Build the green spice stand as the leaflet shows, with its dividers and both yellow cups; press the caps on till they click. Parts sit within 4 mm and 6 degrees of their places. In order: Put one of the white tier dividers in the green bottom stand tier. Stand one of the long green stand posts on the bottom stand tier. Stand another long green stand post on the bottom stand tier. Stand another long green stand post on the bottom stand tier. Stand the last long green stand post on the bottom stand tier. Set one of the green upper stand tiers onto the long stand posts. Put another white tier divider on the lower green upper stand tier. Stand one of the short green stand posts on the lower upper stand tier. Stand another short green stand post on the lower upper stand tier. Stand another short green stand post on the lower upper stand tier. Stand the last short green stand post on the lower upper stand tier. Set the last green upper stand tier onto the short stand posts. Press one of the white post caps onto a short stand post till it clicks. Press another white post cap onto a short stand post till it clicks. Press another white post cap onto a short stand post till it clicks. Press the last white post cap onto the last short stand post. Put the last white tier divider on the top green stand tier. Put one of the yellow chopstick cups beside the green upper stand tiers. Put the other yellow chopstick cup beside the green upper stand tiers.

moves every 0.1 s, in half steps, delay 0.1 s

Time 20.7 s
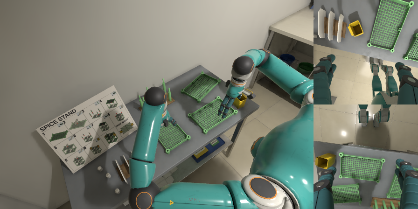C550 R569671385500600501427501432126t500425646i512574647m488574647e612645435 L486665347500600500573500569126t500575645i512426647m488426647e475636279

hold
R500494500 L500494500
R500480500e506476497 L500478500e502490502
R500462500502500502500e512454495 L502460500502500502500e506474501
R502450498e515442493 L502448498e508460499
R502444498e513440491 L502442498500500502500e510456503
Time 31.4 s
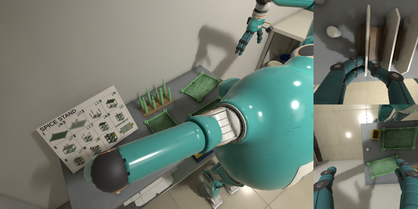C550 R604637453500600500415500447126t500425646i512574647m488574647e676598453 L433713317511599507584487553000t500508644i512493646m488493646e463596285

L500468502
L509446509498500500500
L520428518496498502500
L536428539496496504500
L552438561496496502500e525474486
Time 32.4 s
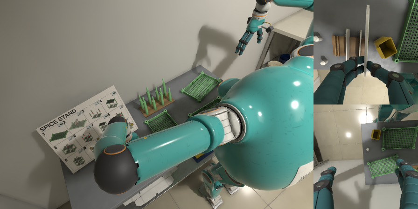C550 R604637453500600500415500447126t500425646i512574647m488574647e676598453 L455689344505600502582494558000t500507644i512493646m488493646e468588283

L568486584496496502500
L568490584498496502500
L568494584498496502500
L568496584498496502500
L568496586498496502500e453568599
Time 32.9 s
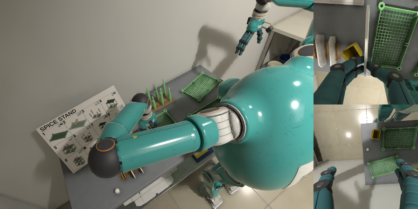C550 R604637453500600500415500447126t500425646i512574647m488574647e676598453 L474686367503600500579498561000t500507644i512493646m488493646e455604298

L568498586498496502500
L570500586498496502500
L570504582498496502500
L568502584498498502500
L568504584498498502500
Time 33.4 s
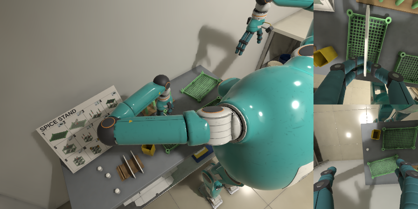C550 R604637453500600500415500447126t500425646i512574647m488574647e676597453 L491686388500600499578501563000t500507644i512493646m488493646e449618324

L570506586498496502500
L570506586
L570506584498498502500e541518619
L570508582498496504500
L570510582
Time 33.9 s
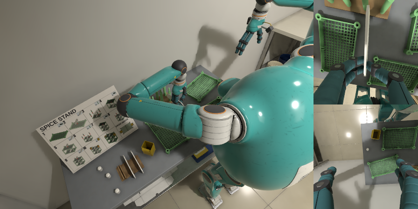C550 R604637453500600500415500447126t500425646i512574647m488574647e675598453 L513688413498600495575505566000t500507644i512493646m488493646e459629365

L570508584500498502500
L570512584500498502500
L570514584500496502500
L570516582498496502500
L570516582
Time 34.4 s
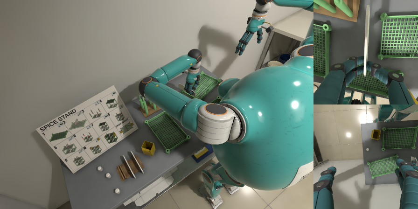C550 R604637453500600500415500447126t500425646i512574647m488574647e676598453 L532691436495600493573508568000t500507644i512493646m488493646e480631388

L572518582500498504500
L570522582500496504500
L570526580500496502500t500474484i500524486
L565532574500498502500
L558538565500498502500
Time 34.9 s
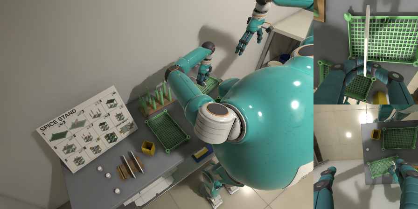C550 R604637453500600500415500447126t500425646i512574647m488574647e676598453 L551698457493599491571511569000t500507644i512493646m488493646e511632403

L540536544
L522530522502498502500
L507518509
hold
hold
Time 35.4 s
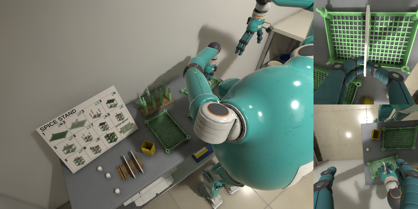C550 R604637453500600500415500447126t500425646i512574647m488574647e676598453 L557704464491599491570512570000t500507644i512493646m488493646e525634405

hold
L498502500
L496506500
L494508501502500500500
L494510499
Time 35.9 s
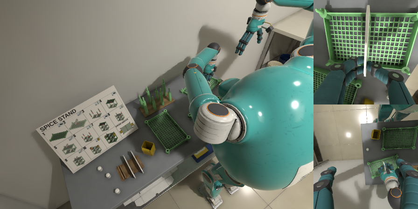C550 R604637453500600500415500447126t500425646i512574647m488574647e676598453 L557706464491599492570512571000t500507644i512493646m488493646e524635405

L494510499502500498500
L496510498
L498510500
L498510500
L500512500
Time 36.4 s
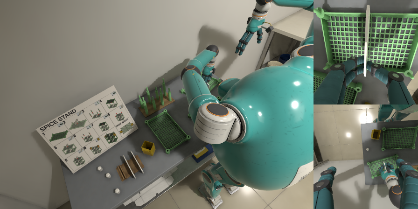C550 R604637453500600500415500447126t500425646i512574647m488574647e676598453 L556708464492599493570510571000t500507644i512493646m488493646e522636404

L500512500
L500512500
L500510500
L500512500
L500512500
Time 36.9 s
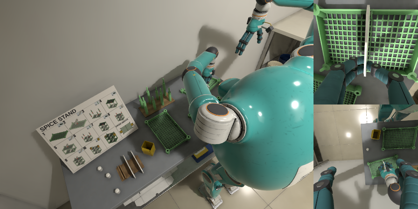C550 R604637453500600500415500447126t500425646i512574647m488574647e676598453 L556712464492599493570510571000t500507644i512493646m488493646e524638404

L500510500
L500508500
L500506500
hold
hold
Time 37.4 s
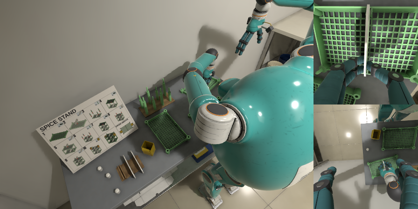C550 R604637453500600500415500447126t500425646i512574647m488574647e676598453 L556713464492599493570510571001t500509645i512491647m488491647e524639404

Lt500477487i500522488m500521489
Lt500489495i500510495m500510496
Lt500501500i500499500m500499500
hold
Lt500501500i500499500m500499500
Lt500502500i500498500m500498500
Lt500506500i500494500m500494500
Lt500509500i500492499m500492499
Lt500506501i500494500m500494500
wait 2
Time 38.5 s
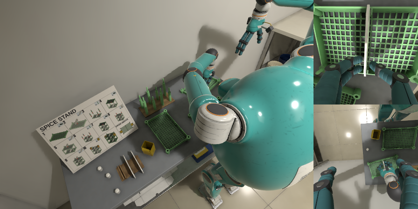C550 R604637453500600500415500447126t500425646i512574647m488574647e676598453 L556714464492599493570510571017t500518645i512483647m488484647e524639404

hold
hold
L500486502
L498470502t500504500i500496500m500496500
L495444507500498500500t500507500i500493500m500493500
L487426507500494500500m500493500
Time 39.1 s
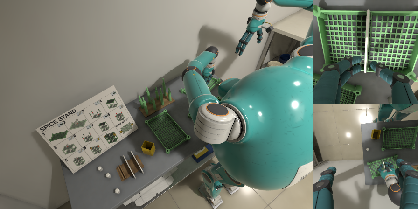C550 R604637453500600500415500447126t500425646i512574647m488574647e676598453 L555709464492599493570510571021t500520646i512482647m488482647e523638404

L462422502500492500500t500504500
L435430494498490500500
L420440485498490498500
L414448480500490498500
L411456476498492500500e417486472
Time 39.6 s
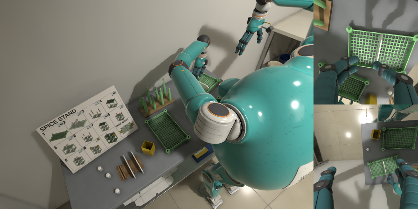C550 R604637453500600500415500447126t500425646i512574647m488574647e676598453 L538689462494600493563510577031t500525646i512476647m488476647e504626402

L409460472498492500500e425488469
L407466473498492500500e426486465
L407466473500494500500
L407472471498494500500
L405468471498492500500
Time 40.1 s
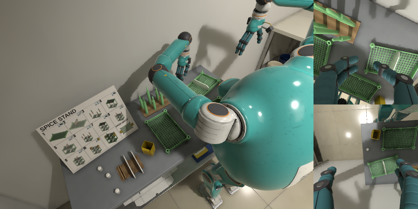C550 R604637453500600500415500447126t500425646i512574647m488574647e676598453 L512679455494599492558510581031t500525646i512476647m488476647e483622392

L405472471498492500500
L405476471500494500500
L405480471500494500500
L403482473498492500500
L401484475498492500500
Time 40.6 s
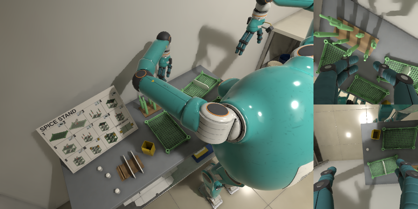C550 R604637453500600500415500447126t500425646i512574647m488574647e676598453 L489673448495599491553510584031t500525646i512476647m488476647e472619382

L403488475500492502500
L408498479500492502500
L416508484500492500500
L443518491
L474522496
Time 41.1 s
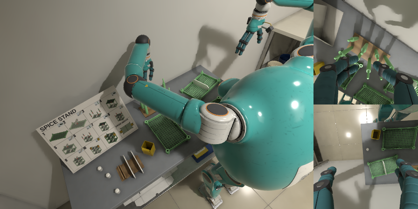C550 R604637453500600500415500447126t500425646i512574647m488574647e676598453 L463673442496599490546511588031t500525646i512476647m488476647e464618373

L492516501
hold
L500500500
hold
L500502500
L498512496500498500500
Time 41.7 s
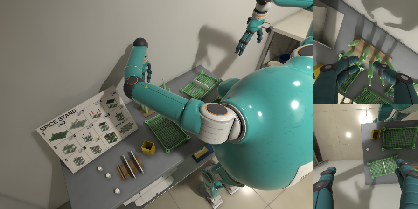C550 R604637453500600500415500447126t500425646i512574647m488574647e676598453 L462675442495599490546511588031t500525646i512476647m488476647e464619373

L495526492
L495542490
L497552494498500502500
L498554498
L500550500t500495500i500504500m500504500
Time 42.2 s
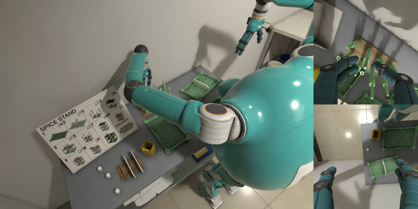C550 R604637453500600500415500447126t500425646i512574647m488574647e676598453 L461685440494599489545512588031t500525646i512476647m488476647e463623372

L500542500i500505500m500505500
L500532500t500495500i500505500m500505500
L500518500t500495500i500505500m500505500
Lt500495500i500505500m500505500
Lt500495500i500505500m500505500
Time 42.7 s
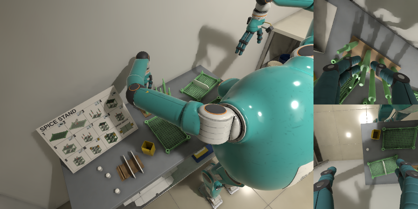C550 R604637453500600500415500447126t500425646i512574647m488574647e676598453 L461693440494599489545512588017t500517646i512483647m488483647e464628372

Lt500495500i500505500m500505500
Lt500495500i500505500m500505500
Lt500499500i500505500m500501500
Li500505500
Lt500497499i500501500m500503499
